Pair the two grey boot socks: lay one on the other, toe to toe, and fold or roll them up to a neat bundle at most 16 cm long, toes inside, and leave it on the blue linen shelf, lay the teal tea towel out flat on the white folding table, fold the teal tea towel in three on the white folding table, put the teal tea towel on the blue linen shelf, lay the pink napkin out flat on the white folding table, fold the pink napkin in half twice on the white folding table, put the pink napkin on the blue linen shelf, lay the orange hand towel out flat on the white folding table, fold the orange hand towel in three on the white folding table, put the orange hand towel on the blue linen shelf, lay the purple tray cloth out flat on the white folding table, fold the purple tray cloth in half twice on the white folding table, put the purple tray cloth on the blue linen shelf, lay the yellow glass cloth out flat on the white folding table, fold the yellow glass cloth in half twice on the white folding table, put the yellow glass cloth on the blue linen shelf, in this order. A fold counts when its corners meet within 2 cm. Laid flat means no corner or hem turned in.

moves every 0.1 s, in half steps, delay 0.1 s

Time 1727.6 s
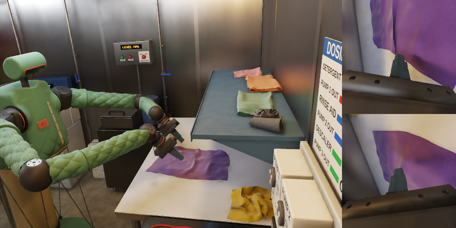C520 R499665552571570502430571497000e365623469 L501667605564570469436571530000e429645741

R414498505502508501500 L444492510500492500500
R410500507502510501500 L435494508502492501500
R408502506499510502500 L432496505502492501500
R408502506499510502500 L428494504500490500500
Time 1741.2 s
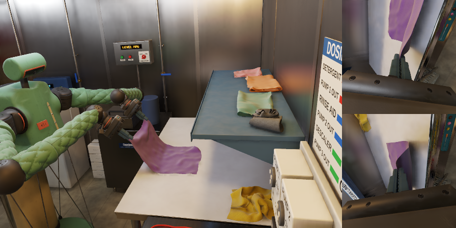C520 R440638564575565492435576507002e347615455 L454638626572566478437575519002e422637758

R492418503 L494420500
R495422503 L491420498500500503500
R494424500502502501500 L494422498
R494418498 L497418500
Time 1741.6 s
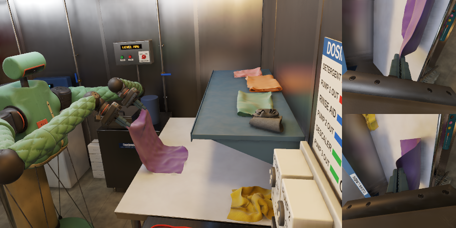C520 R439622565575566492435575507002e348605456 L453622626571567478436575519002e425628756

R491418498500500503500 L494418500
R490424499e500460506 L493422499502500501500
R490424502 L493424499e514462478
R492424503 L492426501
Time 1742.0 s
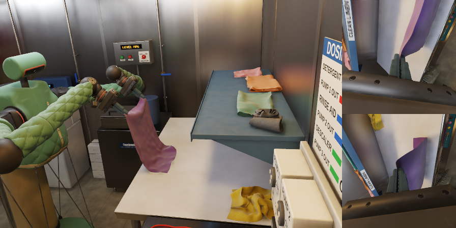C520 R438605565574567492434574508002e348596457 L452605626571567478436574520002e428620752

R492430503e507486504 L490428499e504440495
R490434502e505478510 L490434499e500436497
R489430504 L489428501e497436497
R488432505 L489434501e493438502
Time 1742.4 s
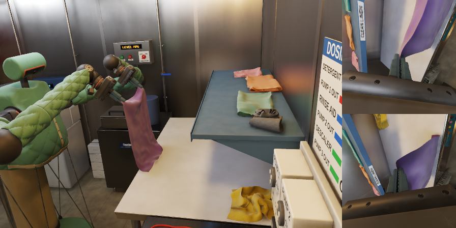C520 R436590565574567492434574508002e349588459 L451590626571567479436574520002e429607750

R490446502 L489444504
R493462502 L490462505
R497480500 L494480500
R498492499
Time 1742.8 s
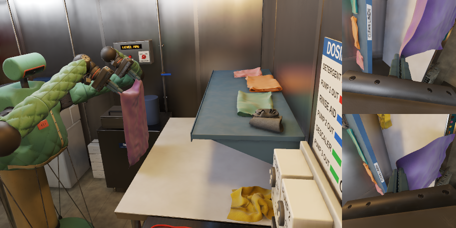C520 R435580566574567492434574508002e349582461 L449580627571567478436574520002e427596750

hold
L496496499
hold
hold
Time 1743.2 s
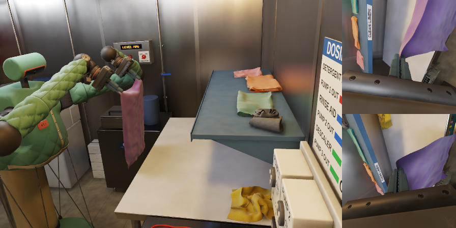C520 R435580566574567492434574508002e349582461 L449580627571567478436574520002e428596750

L496498502
R496498502 Le500500500
L496498499
hold
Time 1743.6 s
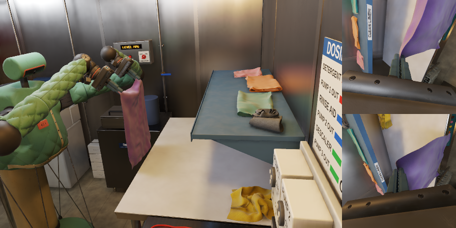C520 R435580566574567492434574508002e349581461 L449580627571567478436574520002e427596751

hold
hold
L497496500
hold
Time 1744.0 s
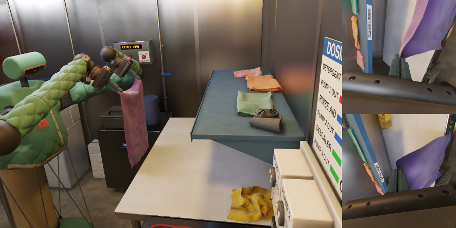C520 R435580566574567492434574508002e349581461 L449580627571567478436574520002e427595751

hold
hold
hold
hold
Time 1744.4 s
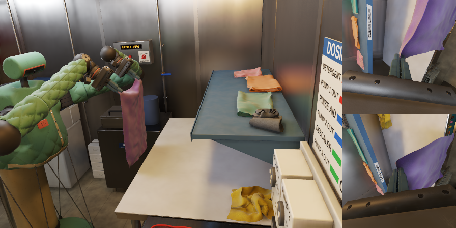C520 R435580566574567492434574508002e349581461 L449580627571567478436574520002e427595751

hold
hold
hold
hold
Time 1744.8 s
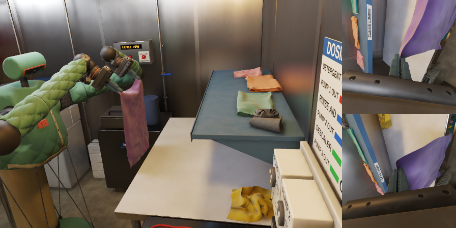C520 R435580566574567492434574508002e349581461 L449580627571567478436574520002e427595751

hold
hold
hold
hold
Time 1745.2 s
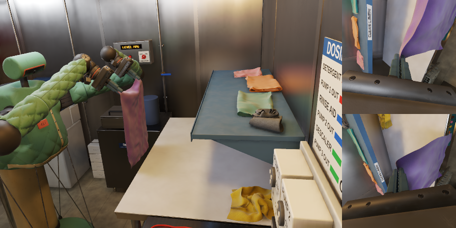C520 R435580566574567492434574508002e349581461 L449580627571567478436574520002e427595751

R496508499 L497506500
R496520499 L496520502
R497536497 L496536502
R497550497 L495548503
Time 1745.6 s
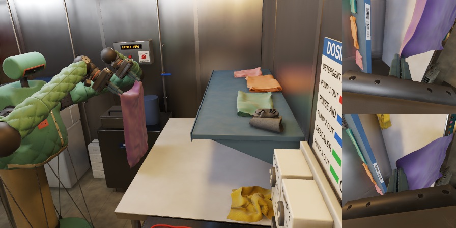C520 R435583566574567492434574508002e349582460 L449584627571567478436574520002e427597752

R496556499 L493554505
R494560498499500502500 L493558505500498500500
R497564497 L495562503
R501562498 L498560499
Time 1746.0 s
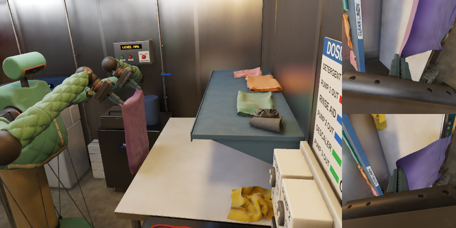C520 R434596566574567491433574507002e348589458 L448596628571567479436574519002e426603755

R504564498502500501500 L504560495
R505566497e500540494 L508562494500500503500e496536507
R508562494 L512562495
R512558492499500502500 L514558496
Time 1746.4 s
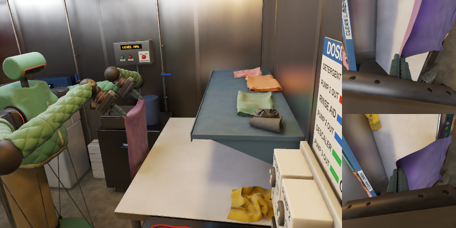C520 R436611565573568492433574508002e348597457 L450610627570568479435574519002e425610757

R519552493500500503500 L515554495
R524550494 L519550493502500501500
R530546489 L528548489
R534542487 L533542486500500503500
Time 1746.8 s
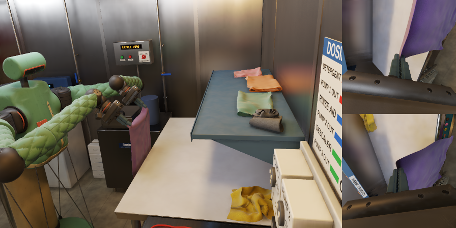C520 R441623564572569491432573508002e349604456 L455623626570569480434573520002e424617758

R541540485 L539538486
R546540484500500503500e510524506 L544536485
R550538482 L549536486e505520488
R551532483 L549532486
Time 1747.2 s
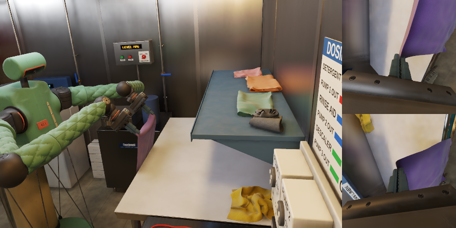C520 R451633560571570491431572508002e350610457 L464632623569569480433572520002e425623756

R550530482 L550532485
R547530482 L550534482
R548528483 L551530480
R549530486 L551528483500500500500
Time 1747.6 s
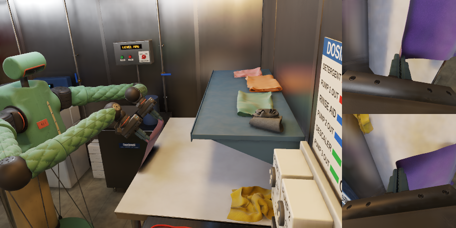C520 R463640557571570492431571508002e352613458 L476640619569569480433572520002e426626754

R547528488 L550528485
R549526486 L550526485
R551526486 L552526482e513512472
R553526484e523516517 L552526482
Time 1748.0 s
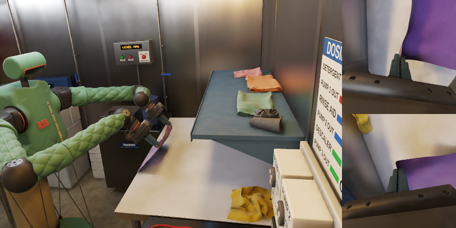C520 R474647554571570492431571508002e355617461 L488647616569570480433572520002e428630750

R553524484 L551522483
R552522482 L553520484
R552520482 L553518484
R552520482 L553522484e513510466
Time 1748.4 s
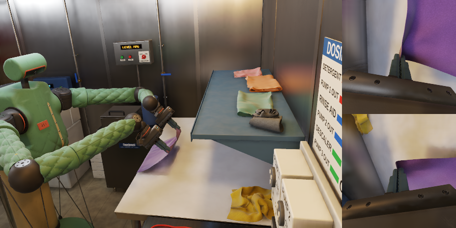C520 R487653550571570492430571508002e359620464 L500652612569570480433572520002e430632745

R551520483 L551520483
R553520484 L554518483
R554520483 L557520483
R557516480 L555518481
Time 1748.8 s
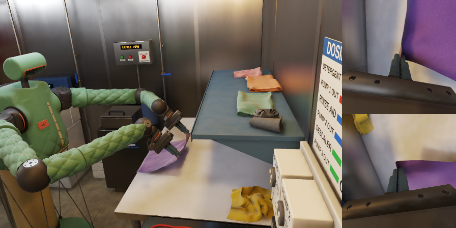C520 R499658546571570492431572508002e363622468 L513658609569570480433572520002e432634739

R555516481 L554516483
R554516483 L554514483
R554516483 L554514483
R555516481 L554516483e515506452
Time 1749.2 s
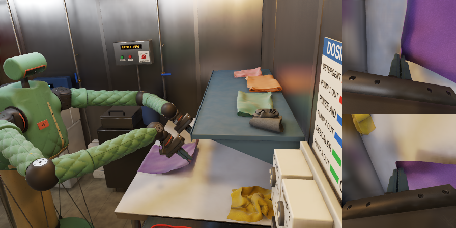C520 R512663543571570492430571508002e369625473 L525662605569570480433572520002e435636732

R557516480 L560516482
R559516480 L561516481
R559518480 L562518479
R558518481 L559516480
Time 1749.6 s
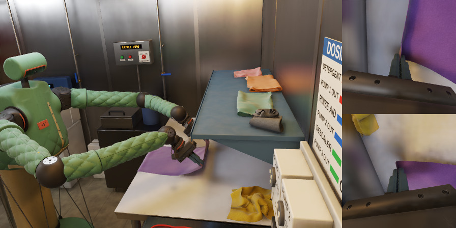C520 R525667538571570492430571508002e374626479 L539667601569570479433572520002e438636723

R551514483 L552512482
R543508487e536506547 L544508485
R531504492 L531502492
R521500494 L517500496
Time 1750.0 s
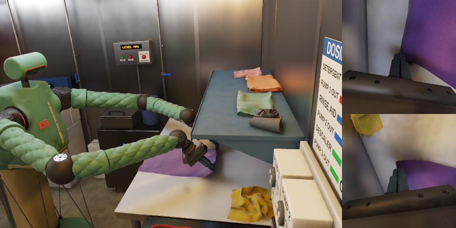C520 R537671535571570492431572508002e380627486 L551670597569570479433572520002e440637714

R507500498 L507498498
hold
hold
hold
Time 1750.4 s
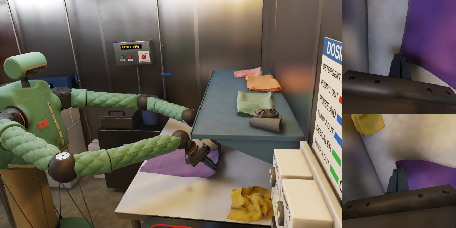C520 R539671534571570492431572508002e382627488 L552671597569569479433572519002e440637712

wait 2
R500498500 L498500499
R503500500 L501502496
R504500501 L505502494500502500500
R504498498500500500514 L507502495500502500515
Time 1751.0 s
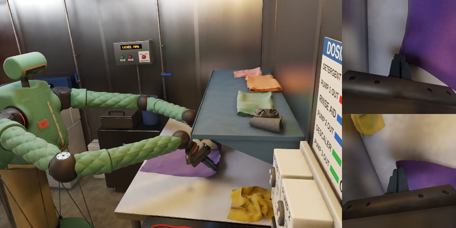C520 R539672535571570492431572508002e382627489 L553671596569569479433572520002e440637711

R503496497500500500505 L504500498500500500505
R501494498500500500508 L501498498500500500503
R501494498 L501494498
R503494500500500500513 L501494498500500500508
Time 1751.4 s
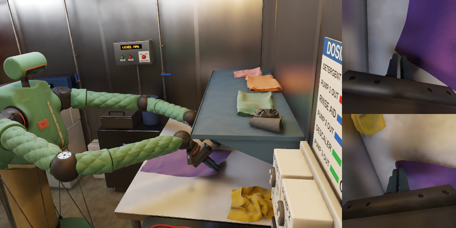C520 R541672534571570492431572508003e383627490 L555672596569569479434572520009e440638710

R503494500 L501494498
R503494500500500500504 L503494497500500500503
R504494498 L503494497
R504496498 L503496497
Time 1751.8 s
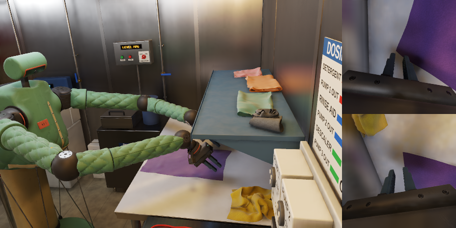C520 R542671534571570492431571508020e384627491 L556672595569570479433572520020e441637709

R505496497 L505496497
R508496497 L508494497
R510496495 L512494495
R511498493501500498504 L514494493500500500505
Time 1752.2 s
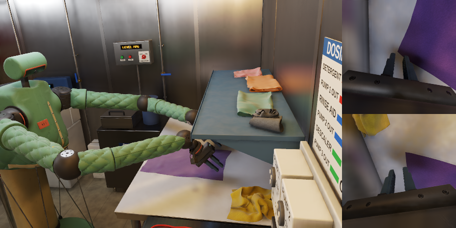C520 R544671533571570492431571508020e385627492 L558671595569570479433572520020e441637707

R512498495 L514496493
R514498493 L515496495
R514494496 L514496496
R514494496 L514496496501500498497
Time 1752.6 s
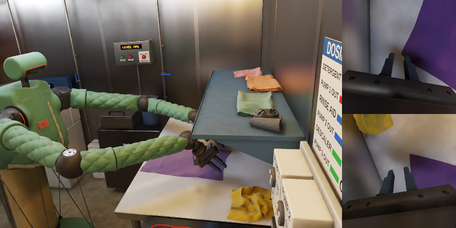C520 R548671532571570492431572508024e387627495 L562671593568570479433572520025e442637703

R515492495 L512496495
R516490493498500499503 L514494493
R515490495 L515492495
R514490493500500500500 L512488495
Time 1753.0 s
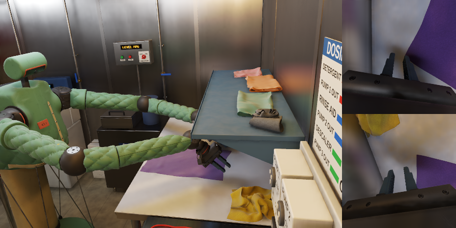C520 R552670531572569492431572508024e389627498 L565671592569570479434572521022e442636700

R510488495500500500496 L510488495
R503490497 L505490497
R498492499 L501492498
R498494499
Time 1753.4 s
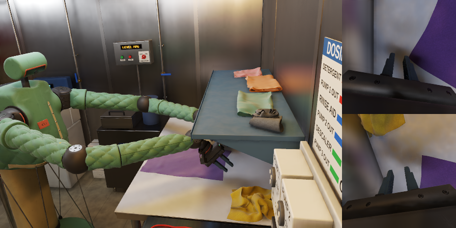C520 R554669530571570492431572508027e391626501 L568670592569570479434572521022e443635697

R497496500500500500505
hold
hold
hold
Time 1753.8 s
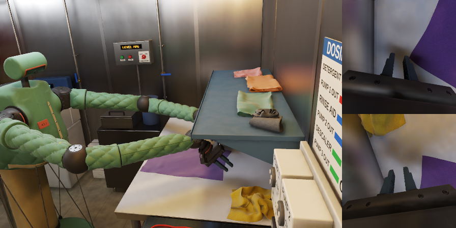C520 R554669530571570492431572508022e391626501 L568670591569569479434572521022e443635696

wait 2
R482488506 L480490504500500500503e502500491
R467482511500500500495 L464482511500500500496
R449474517 L448474518
R438470523500500500492 L432472521499500502496
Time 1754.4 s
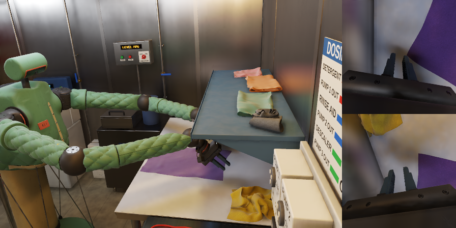C520 R550667531571570492431572508017e389626498 L563668593569569479434572520018e443634701

R430480524 L428478523
R428490526 L431484520
R425498523 L426494519
R421502525502500501496 L421500519500500500496e490510539
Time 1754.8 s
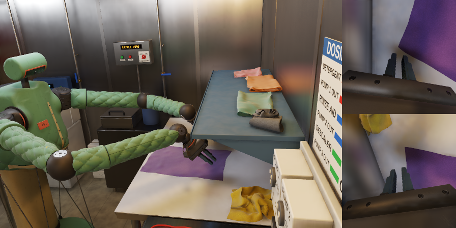C520 R535663537572569491431572508014e381624487 L548663598569569479434572520014e440634714

R413504525e469508466 L415502520
R404504529 L409498520
R399500529 L402496519500500503500
R394500528 L397500520
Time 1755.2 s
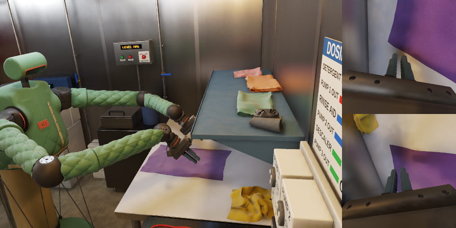C520 R516664542572569492431572508010e372624476 L530664602569569479434572520010e437635726

R397498525 L396500517
R396500527500500503497 L394500517502500501497
R396502527e468506473 L395500515502500501504e487508531
R397500528 L396498514500500503490
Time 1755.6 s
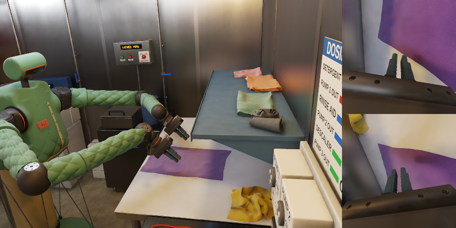C520 R494664548571570492431572508010e363626467 L507664606569570479433572520010e433637737

R401496526 L402498513
R407494526500500503495 L406498512
R418496522 L416498510e493504515
R428500520 L425498507
